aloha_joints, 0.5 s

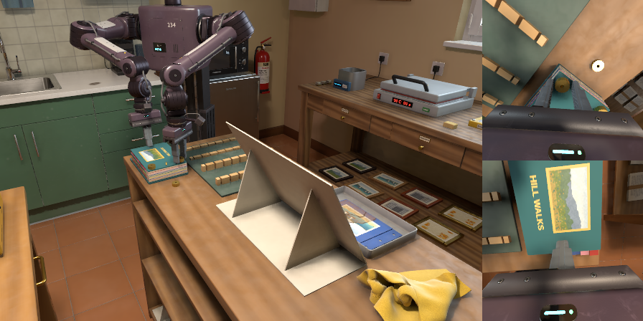R joints 90 3 -109 84 -63 -3 121, 467 83 69, 11 13 -99, 77 -64 0, 0. L joints 101 37 -127 83 -61 12 -138, 542 254 68, 0 0 -100, 100 -9 0, 33. Torso joints 825. Base. Camera 1549 837 603, -85 -30 -43, -33 94 0
[1.771, 0.639, -2.217, 1.455, -1.059, 0.214, -2.410, 0.30, 1.576, 0.045, -1.897, 1.461, -1.099, -0.052, 2.115, 0.00, 0.825, 0.000, 0.000, 0.000]

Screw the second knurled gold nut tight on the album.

[1.632, 0.694, -1.997, 1.417, -1.188, 0.102, -1.320, 0.30, 1.568, 0.043, -1.904, 1.455, -1.092, -0.056, 2.111, 0.00, 0.829, 0.000, 0.000, 0.000]
